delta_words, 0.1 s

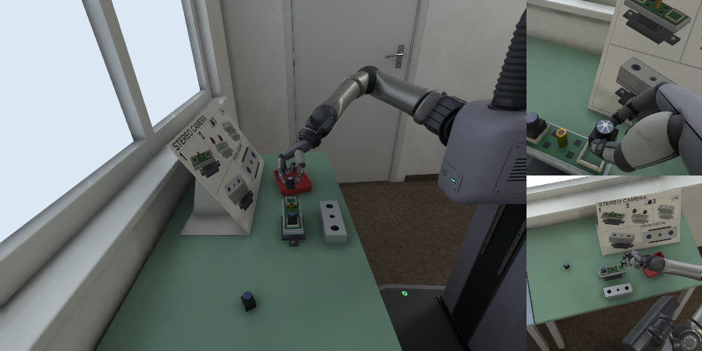R 41 345 575, -6 76 -65, -100 0 9, 6, tips 13 27 104, 13 55 105, 5 37 56, -8 34 51. Base. Camera 458, -5 49 87, 100 10 0

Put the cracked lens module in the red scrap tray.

R right 7 down 2 away 50 cw 5 close 6t503526489i505475489m500500499r500500499 B500500500
